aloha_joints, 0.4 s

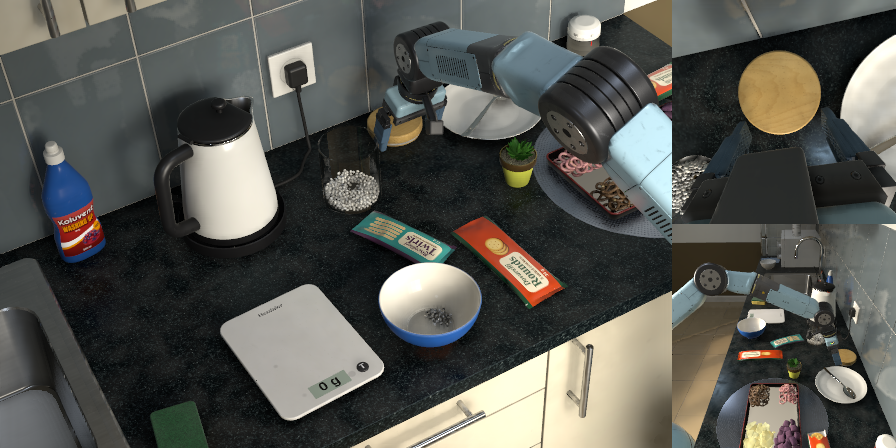R joints 66 51 -25 68 22 46 -2, 310 -878 27, 0 -34 -94, -100 0 0, 94. Camera 1089 509 1245, -31 -68 -67, -88 47 -8
[1.157, 0.886, -0.439, 1.188, 0.387, 0.800, -0.043, 1.00]

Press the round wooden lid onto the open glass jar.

[1.168, 0.915, -0.436, 1.145, 0.390, 0.810, -0.039, 1.00]
